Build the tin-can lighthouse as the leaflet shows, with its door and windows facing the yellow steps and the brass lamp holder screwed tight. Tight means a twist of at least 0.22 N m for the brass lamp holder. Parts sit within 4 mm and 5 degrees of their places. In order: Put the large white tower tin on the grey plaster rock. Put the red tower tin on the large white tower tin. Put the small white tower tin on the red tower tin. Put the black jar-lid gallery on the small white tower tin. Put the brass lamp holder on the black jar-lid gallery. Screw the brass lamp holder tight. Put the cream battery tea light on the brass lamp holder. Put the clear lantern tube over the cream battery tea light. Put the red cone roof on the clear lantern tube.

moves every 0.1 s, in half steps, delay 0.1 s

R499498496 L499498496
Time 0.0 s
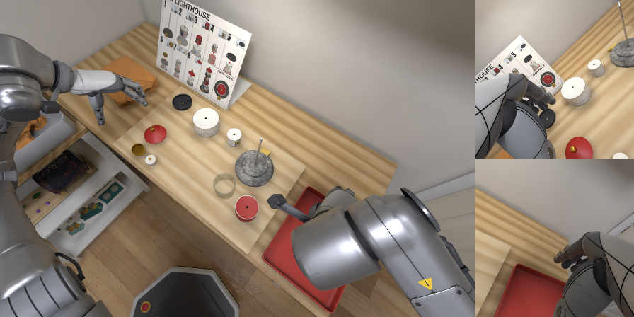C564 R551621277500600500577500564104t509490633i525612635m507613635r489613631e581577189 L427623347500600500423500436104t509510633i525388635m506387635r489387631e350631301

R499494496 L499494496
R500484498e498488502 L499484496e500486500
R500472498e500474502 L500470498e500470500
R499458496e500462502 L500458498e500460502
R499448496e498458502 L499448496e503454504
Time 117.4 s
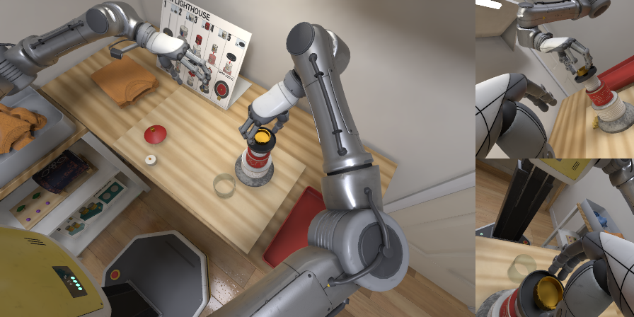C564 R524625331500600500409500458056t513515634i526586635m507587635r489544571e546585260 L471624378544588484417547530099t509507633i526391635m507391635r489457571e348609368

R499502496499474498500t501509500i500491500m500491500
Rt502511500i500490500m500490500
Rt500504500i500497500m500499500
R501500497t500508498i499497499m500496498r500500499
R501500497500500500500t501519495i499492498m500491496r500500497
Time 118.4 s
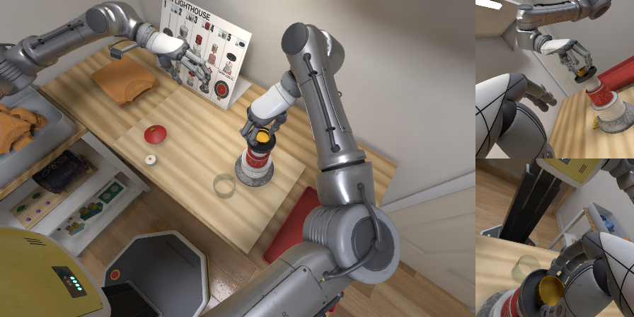C564 R524626331501600499402501483037t514524634i526577635m506578634r489544566e549587254 L471623378544588484417547530099t509507633i526391635m507391635r489457571e349609368

R503508498503604501500t502529491i498486497r500501497
R503510498501606502500t502529492m500486496r500501497
R503510498501606502500t502528492r500501497
R503510498503606501500t502528492r500501498
R503510498503606501500t502528492
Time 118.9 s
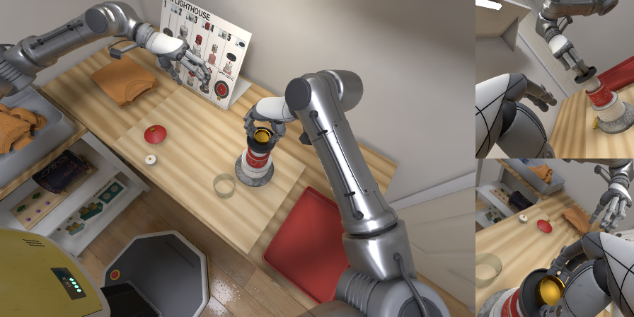C564 R524626331501600498424502564037t514524634i527577635m507578634r489545561e558588231 L471623378544588484417547530099t509507633i526391635m507391635r489457571e349609368

R503510498503606501500t502528492r500501499
R503512498502604499500t502528492
R502512496502604499500t502528492
R503510498500606500500t502528492
R503510498500604500500t502528492
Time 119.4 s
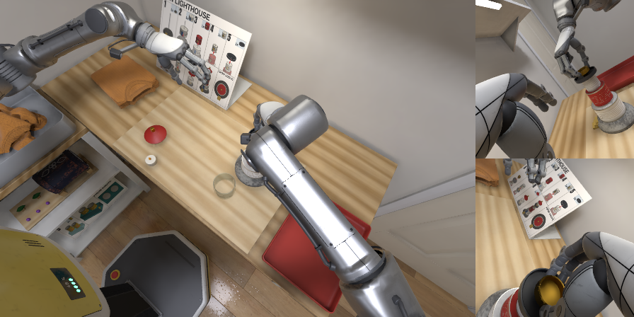C564 R523626331499600499519501598037t514524634i527577635m507578634r489546560e559590227 L471624378544588484417547530099t509507633i526391635m507391635r489457571e349610368

R503510498501594497500t502529492
R503510498501584497500t502529492i497486497
R503510498499574498500t502529492
R503510498497566499500t502529491
R503510498497560499500t502529491
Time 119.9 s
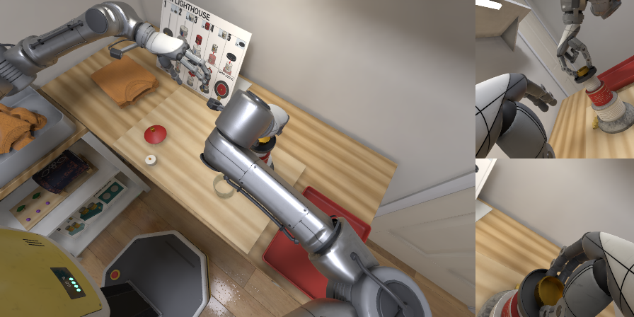C564 R523626331499600501577500564037t514523634i527576635m507577634r489546560e553595243 L471624378544588484417547530099t509507633i526391635m507391635r489457571e349609368

R502508496499554498500t502530491m500488497
R504508495499546498500t503530491i497488497
R504508495497536499500t503531491
R502508496497528499500t503530491m499488497
R504506495497522499500t503531491
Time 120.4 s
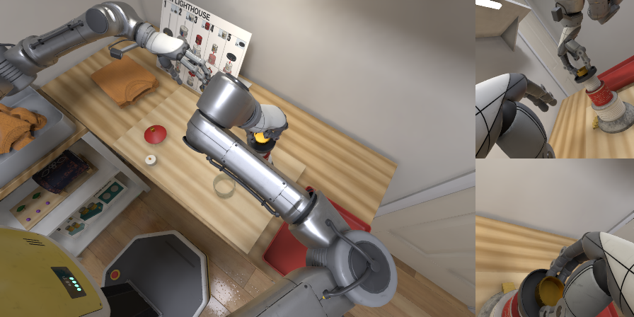C564 R524626331499600501596500529037t514523634i526575635m508577635r489546560e550593252 L471624378544588484417547530099t509507633i526391635m507391635r489457571e349609368

Rt503530491
Rt503530491
Rt503530491
Rt503530491
Rt503530491
Rt503530491
R501498497500500500500t502519496i498493499m500492498
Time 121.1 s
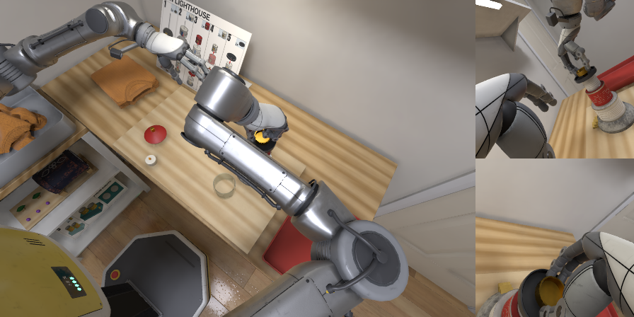C564 R524626331500600500597500523037t514523634i526576635m507577635r489546560e549590253 L471624378544588484417547530099t509507633i526391635m507391635r489457571e349609368

R501498494500502500500t500503500i500499500m500499500e499490503
Rt500499500i500501500m500500499e501482502
R501496494m500501500e501478502
R501490494t500500499m500501500e501476502
R499488496i500501500m500501500e501472502
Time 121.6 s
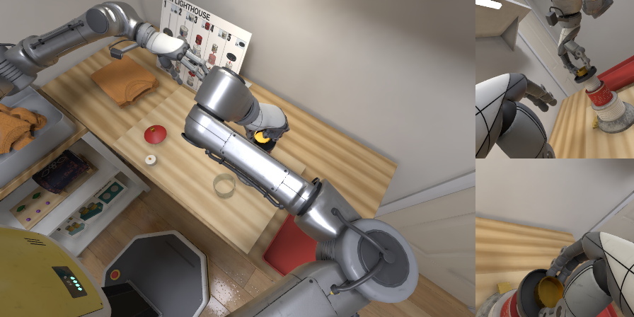C564 R524626331500600500598500522042t514520634i527578635m507579635r489546560e550585253 L471624378544588484417547530099t509507633i526391635m507391635r489457571e349609368

R501490497t500497500i500504500m500504500e502478499
R501492497t499493500i499508500m500507500r500498504
Rm500507500r500499506
Rt499497500r500499506
Rm499502500r500499506
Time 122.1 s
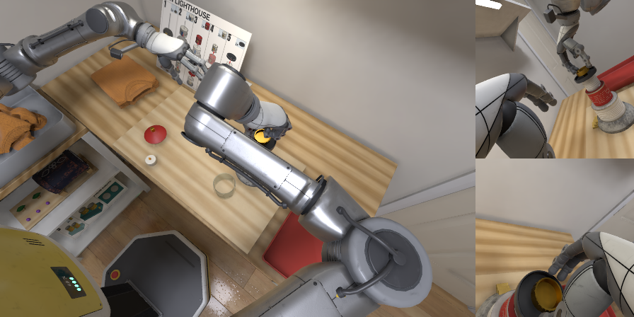C564 R524624331500600500598500522056t513514634i526586635m507586635r489545566e550582253 L471624378544588484417547530099t509507633i526391635m507391635r489457571e349609368

Rr500499505
Rr500499504
R498500497
hold
hold
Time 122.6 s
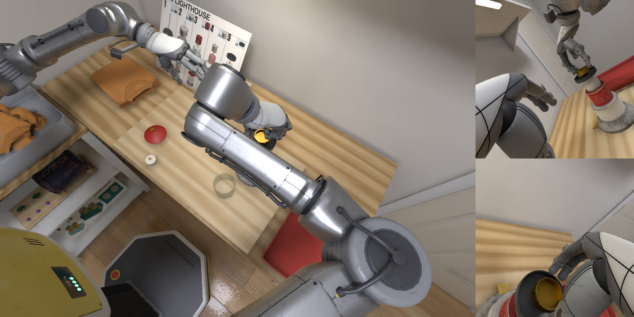C564 R524625331500600500598500522056t513514634i526586635m507587635r489543571e550582253 L471624378544588484417547530099t509507633i526391635m507391635r489457571e349609368

R501474497499500503500e503472501 L484510480503508505500t500498500i500501500m500502500
R506454498499498506500e504442492 L463522460504518509500t501494500i500505500m500505500
R524452500495490518500e509426474 L439536435508530516500t501491500i500508500m500508500
R546468503490482531500e516432456 L424548416512540521500t502490500i500510500m500510500
R569482506484476547500e515450454 L417558406513544523500t502490500i500510500m500511500
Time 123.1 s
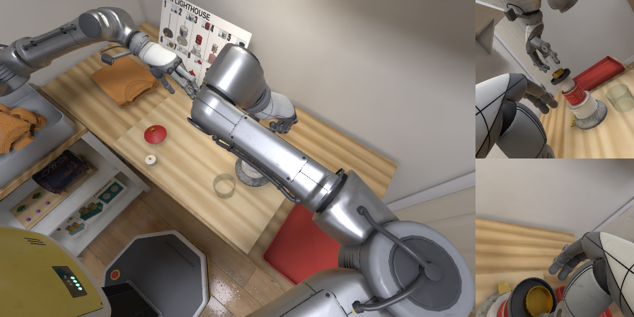C564 R530616332483598493594518530056t513514634i526586635m506587635r489543571e552568247 L457633363529594482422534553078t511496634i526401635m507401635r489457571e342609366

R587492511478470556500e508480476 L413560404516546523500t502490500i500510500m500511500
R592500515474468561500e496508512 L411564404517548522500t501494500i500510500m500510500
R586510517472468558500 L414564408519546521500t501495500i500505500m500505500
R569522513473472550500 L427568421518544519500t500499500i500501500m500501500
R556528511475476541500 L442572435517540515500t500493500i500502500m500502500r500500499
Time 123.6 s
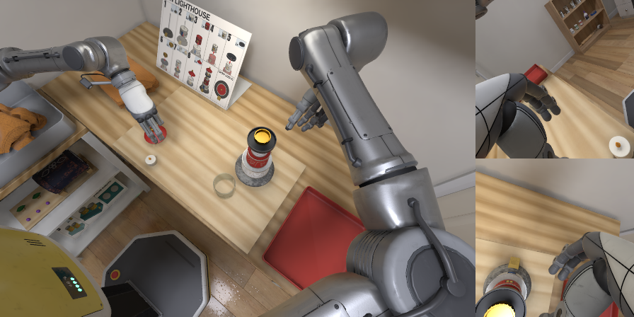C564 R548617334446575463564566540056t513515634i526586635m506587635r489543571e550569253 L436649343507599491444512582060t512487633i526411635m507412635r489457571e334608364

R543528507478480532500 L459568453515534512500t500499500i500502500m500501500r500500501
R529522504483484521500 L477558472513526508500t500498500r500500501
R516514499488490511500 L490540485509518506500m500501500
R504506495
hold
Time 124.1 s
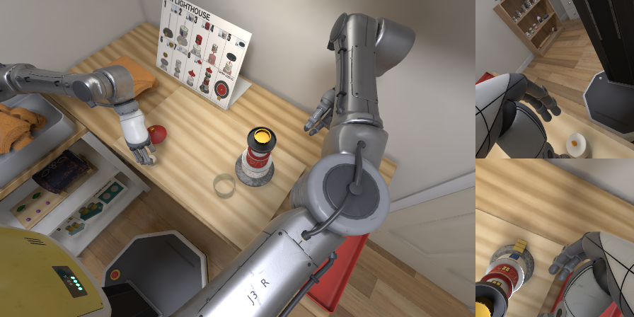C564 R555622336438558447545582536056t513515634i526586635m506587635r489543571e537573272 L430663337500600500461500592055t513485634i526413635m507413635r489457572e337613363

hold
hold
L502500499
hold
R497500495 L500500500
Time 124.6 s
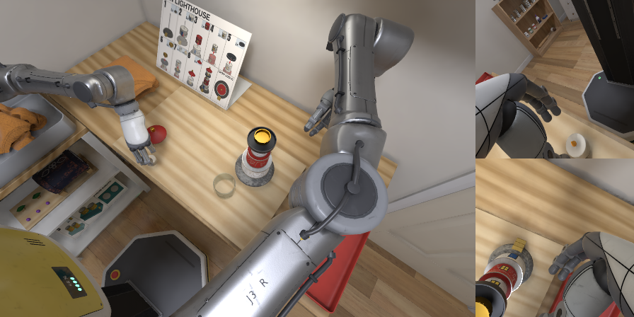C564 R555622335439558447546581536056t513515634i526586635m506587635r489543571e537573272 L430663337500600500461500592055t513485634i526413635m507414635r489457572e337613363

L500500500
hold
hold
L499520496
L499542496
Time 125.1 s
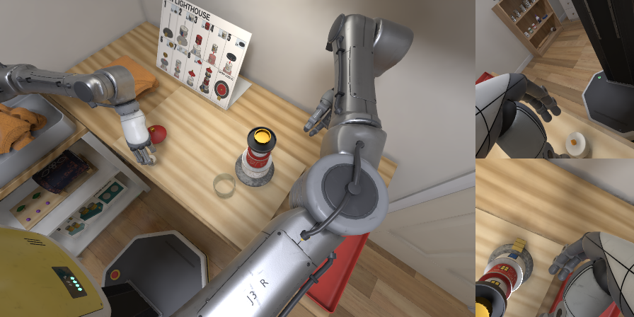C564 R555622335439558447546581536056t513515634i526586635m506587635r489543571e537573272 L430665337500600500461500592055t513485634i526413635m507414635r489457572e337614362

L499552496
R497498495 L499550498t500498500i500502500m500501500
L499538498t501495500i500505500m500505500
L499524498t501492500i500508500m500508500
L501508497t502490501i500510500m500510500
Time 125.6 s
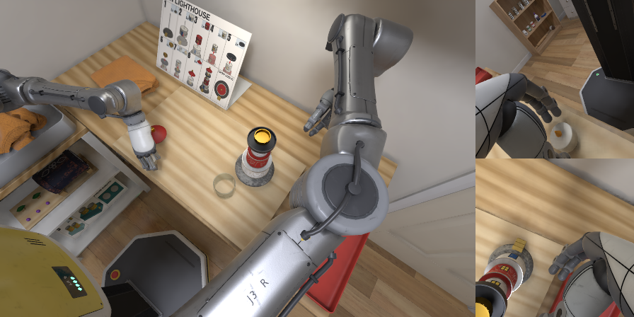C564 R555622335439558447546581536056t513515634i526586635m506587635r489543571e537573272 L430676337500600500461500592046t514480634i526418635m507418635r489457572e337620360

Lt502490501i500511500m500511500
Lt501491500i500511500m500511500
Lt500501500i500501500m500505500
L499500498t500496499i499502499m500500499r500500499
L499500498t501490498i499502499m500500499r500500497
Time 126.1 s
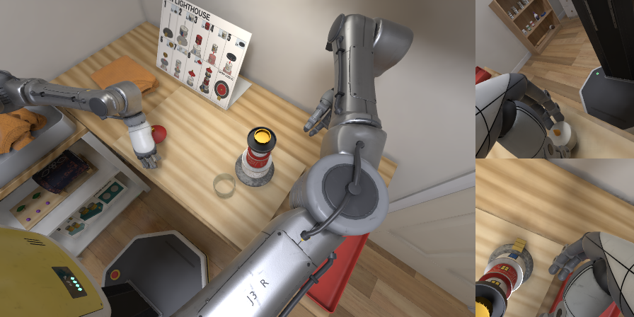C564 R555622335439558447546581536056t513515634i526586635m506587635r489543571e537573272 L430676337500600500461500592032t514476635i526427636m507428636r489457572e337620360

Lt501487497i499504499m500502499
Lt501491498r500500497
Lt501491498i499506499m500504499r500500497
Lt501491498r500500497
L498498497t501491498r500500497
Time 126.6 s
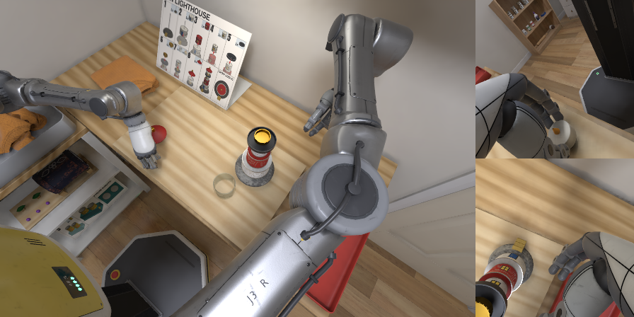C564 R555622335439558447546581536056t513515634i526586635m506587635r489543571e537573272 L430677337500600500461500592030t515473634i526426636m507427635r489457566e337620360

L498496497t501491498r500499497
Lt501490498m500504498r500499497
L501498497t501490498r500499497
Lt501490498i499507498
Lt501490498m500505499r500499498
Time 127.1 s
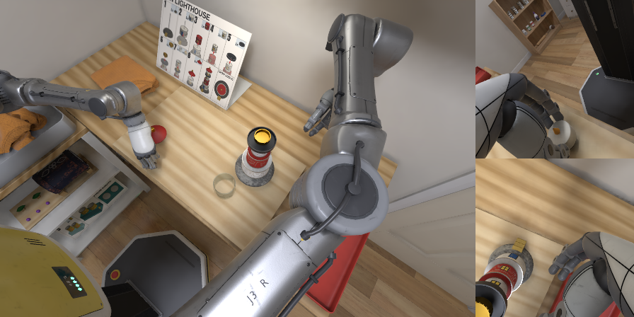C564 R555622335439558447546581536056t513515634i526586635m506587635r489543571e537573272 L430676336500600500461500592030t515473634i526426636m507427635r489455562e337620360

L499484498t501489498
L501458497t501489498r500498499
L509426496t501488498
L525396498t501488497
L547386497t501487497
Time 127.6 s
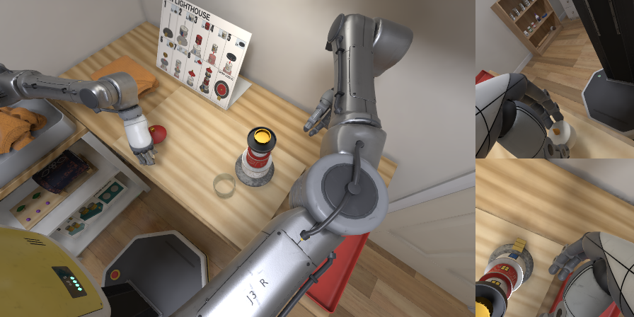C564 R555622335439558447546581536056t513515634i526586635m506587635r489543571e537573272 L432662336500600500461500592030t515473634i526426635m507427635r489453560e339614363

L570390493t501488497
L593402490t501488497
L606414493t500488497m500505498
L613424491t500488497
L617430491t500488497
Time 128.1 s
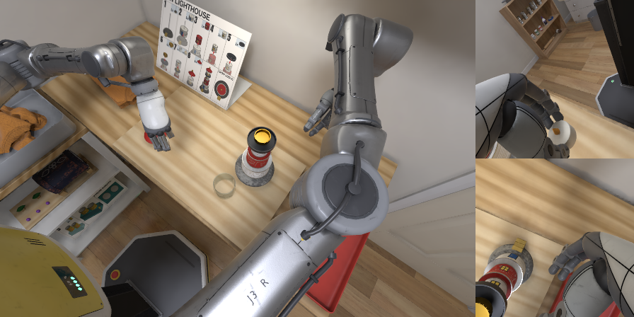C564 R555622335439558447546581536056t513515634i526586635m506587635r489543571e537573272 L460635335499600500461500592030t515473634i526426635m507427635r489453560e367606372

L619432490t500488497
L619432490t500488498
L617436491t500488498
L618436493t500488498
L623442492t500488497
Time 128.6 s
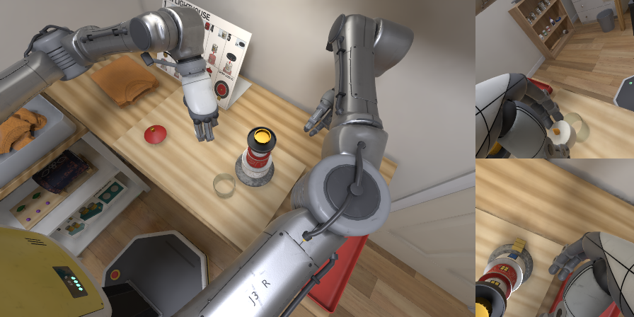C564 R555622335439558447546581536056t513515634i526586635m506587635r489543571e537573272 L489619333499600499462500592030t515473634i526426635m507427635r489453560e401595369

L627454491t500488497
L624472491t500488497e614456447
L621490493502498496500t500488497
L596508495t500488497
L555526496t500488497
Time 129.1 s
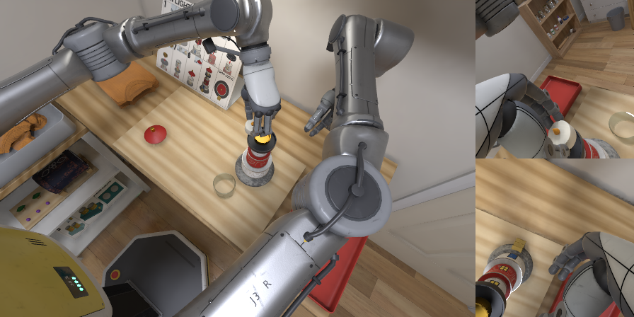C564 R556622335439558447546581536056t513515634i526586635m506587635r489543571e538573271 L521614331498600499461500592030t515473634i526426635m507427635r489453560e431584355

L522528500t500488498
Lt500488498
L497504502t500488498
Lt500488497
Lt500488497
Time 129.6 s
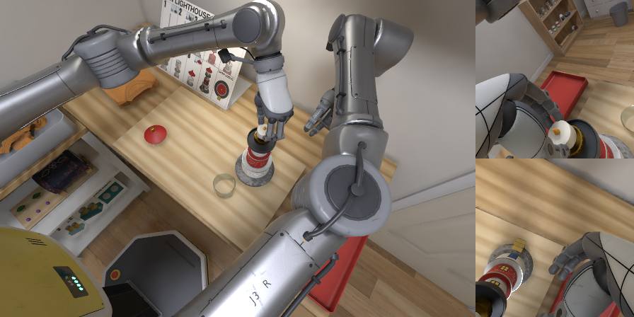C564 R556622335439558447546581536056t513515634i526586635m506587635r489543571e538573271 L524618331500600500461500592030t515473634i526426635m507427635r489453560e433586353

L497498499t500488497
L496498501t500488497
L494496502t500488497
Lt500488497
Lt500488498
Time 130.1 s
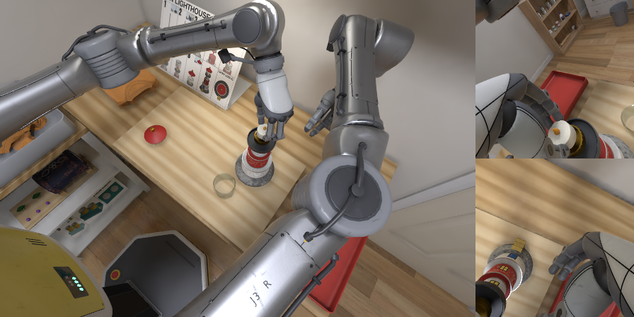C564 R556622335439558447546581536056t513515634i526586635m506587635r489543571e538573271 L524617331500600500461500592030t515473634i526426635m507427635r489453560e433586353

L494498499t500488498
Lt500488498i500506499
Lt500488497
L497502499t500488497
L497506499t500488497
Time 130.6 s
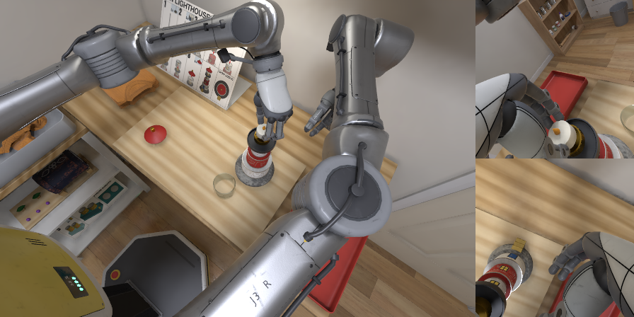C564 R556622335439558447546581536056t513515634i526586635m506587635r489543571e538573271 L524618331500600500461500592030t515473634i526426636m507427635r489453560e432586354

L496506498t500488497
L496506498t500488497
L497508499t500488497
L497508499t500488497i499507498
L497506499t500488497
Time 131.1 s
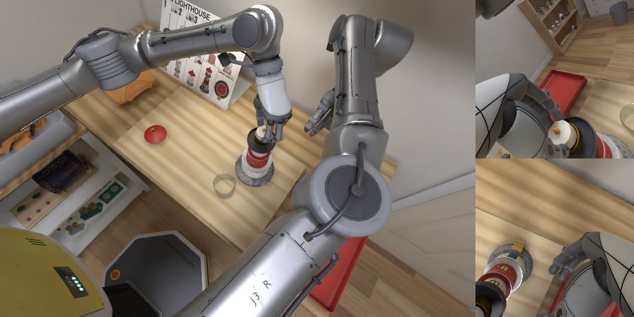C564 R556622335439558447546581536056t513515634i526586635m506587635r489543571e538573271 L524620331500600500461500592030t515473634i526426636m507427635r489453560e432588354

L496506498t500488497
L496508498t500488498
L497508499t500488498
L497508499t500488498
L494506499t500488497
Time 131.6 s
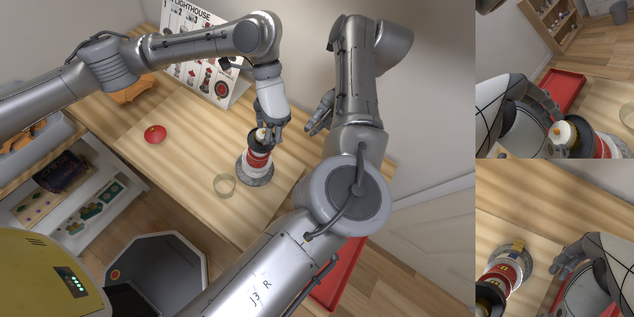C564 R556622335439558447546581536056t513515634i526586635m506587635r489543571e538573271 L524623331500600500461500592030t515473634i527427635m507428635r489453560e432589353

L494504499t500488497
Lt500488497i499506499
Lt500488497
Lt500488497
L497498499500500500500t500488497
Lt500488497
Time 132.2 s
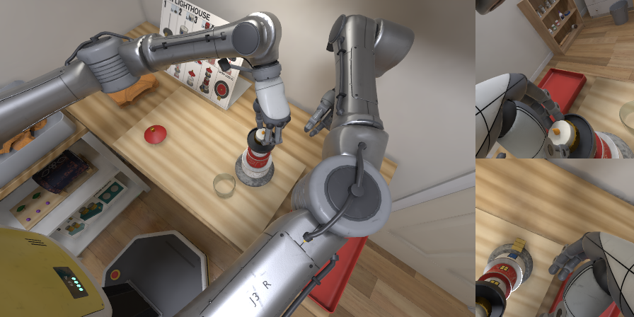C564 R556622335439558447546581536056t513515634i526586635m506587635r489543571e537573272 L524623331500600500461500592030t515473634i526427635m507428634r489453560e432589354

Lt500487497
Lt500488498
Lt500490498i499505499m500504499
Lt500496499i499502499m500502499
Lt500500499i500499500m500499500
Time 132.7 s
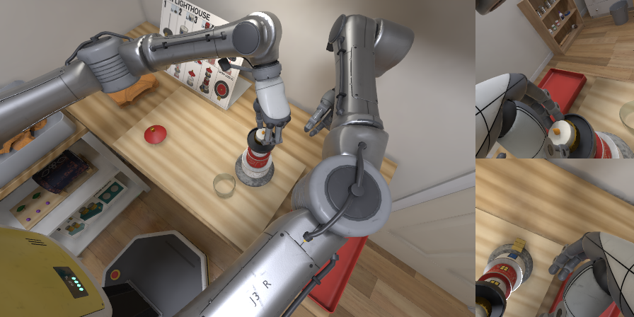C564 R556622335439558447546581536056t513515634i526586635m506587635r489543571e537573271 L524623331500600500461500592031t514474634i526427635m507427635r489453560e432589353

Lt500501500
Li500499500m500499500
Li500499500m500498500
Lt500501500i500497500m500497500
Lt499505500i500494500m500493501r500501502
Lm500492501r500502505
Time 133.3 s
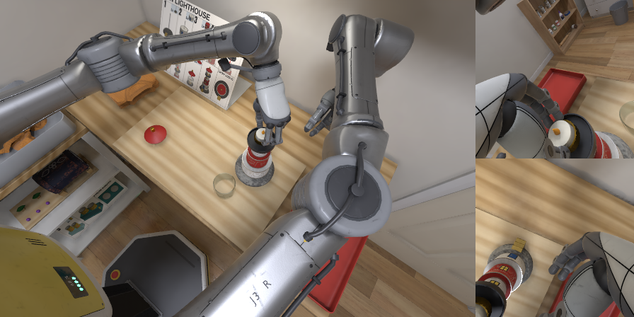C564 R556622335439558447546581536056t513515634i526586635m506587635r489543571e538573271 L524623331500600500461500592035t514476634i526424635m507425634r489453561e432589353

Lt500502500i499497500r500501506
Li499500500m500499500r500501506
R496494491506490494500 L494490499t500502500i499497500m500498500r500501505
R499486481514478488500 L494478499t500501500i500499500m500501500r500502504
R505476468524464482500 L490458492t499504500i500496500m500497500
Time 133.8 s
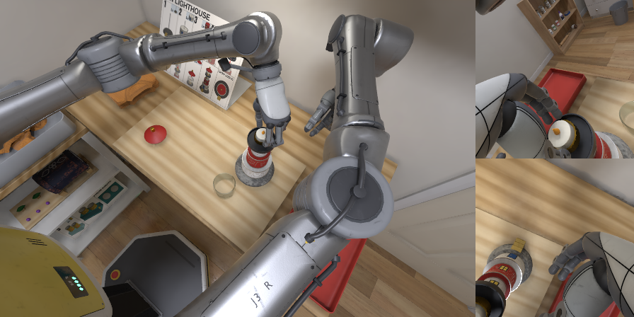C564 R556622335443562445546579541056t513515634i526586635m506587635r489543571e542572266 L524622331500600500461500592046t514480634i525418635m507418635r489456569e432588354

R509470456532452476500 L480444485500498500500t499506500i500494500m500494500
R509468448539444476500 L455460465500494500500t499509500i500491500m500490500r500500501
R510466447544442480500 L427496446500490500500t498511500i500489500m500489500
R513468448545440484500 L414536440498486501500t498511500i500489500m500489500
R515468447548440489500e534502376 L414568440498482501500t498511500i500489500m500489500e426562533
